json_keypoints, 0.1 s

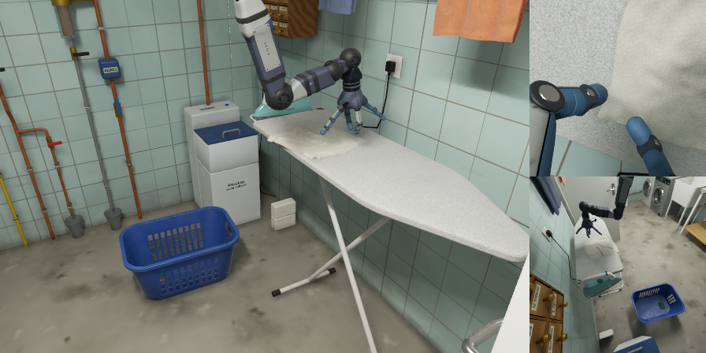R 363 -114 952, 14 -4 -99, 43 90 2, 30, tips 0 -23 146, 115 0 129, 0 23 147, -114 0 129. Base. Camera -684 -971 1466, 53 71 -47, 79 -61 -2
{"arm": {"points": [346.4, -109.2, 1070.4, 352.1, -136.9, 951.2, 373.7, -92.1, 952.2], "thumb": [0.0, -23.1, 146.5], "index": [114.7, -0.1, 129.1], "middle": [0.1, 22.6, 146.7], "ring": [-114.2, 0.0, 128.9]}, "base": [0.0, 0.0, 0.000]}

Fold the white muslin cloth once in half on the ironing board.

{"arm": {"points": [356.0, -109.9, 1066.8, 355.6, -135.4, 946.9, 384.1, -94.3, 948.5], "thumb": [0.0, -23.2, 146.4], "index": [114.3, -0.1, 129.5], "middle": [0.1, 23.4, 146.8], "ring": [-114.1, 0.0, 128.9]}, "base": [0.0, -0.1, 0.000]}
